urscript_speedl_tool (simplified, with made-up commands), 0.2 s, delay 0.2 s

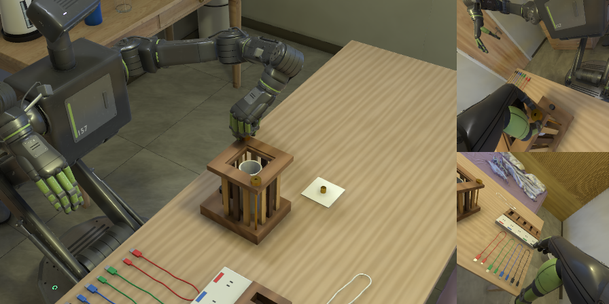R -377 821 879, 0 100 0, 80 0 -60, 96, tips 15 -12 123, 21 106 124, 4 106 125, -13 107 122, -28 104 102. L 18 915 1175, 0 100 0, 89 0 46, 12, tips 16 -28 124, 15 -66 126, 6 -43 74, -10 -40 66, -22 -40 59. Base. Camera 1128, -2 64 77, 100 3 0

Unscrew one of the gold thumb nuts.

right: speedl(in_tool([-0.002, 0.001, 0.001, 0.00, 0.00, 0.00]), a=5)
right: rq_move(0)
right: set_thumb([0.000, 0.000, 0.000])
right: set_index([0.000, 0.000, 0.000])
right: set_middle([0.000, 0.000, 0.000])
right: set_ring([0.000, 0.000, 0.000])
right: set_little([0.000, 0.000, 0.000])
left: speedl(in_tool([-0.004, 0.001, 0.000, 0.00, 0.00, -0.91]), a=5)
left: rq_move(255)
left: set_thumb([0.000, -0.066, -0.014])
left: set_index([0.008, 0.063, -0.020])
left: set_middle([0.000, 0.001, -0.016])
left: set_ring([0.000, 0.000, -0.016])
left: set_little([-0.001, 0.000, -0.010])
set_base([0.000, 0.000, 0.00])
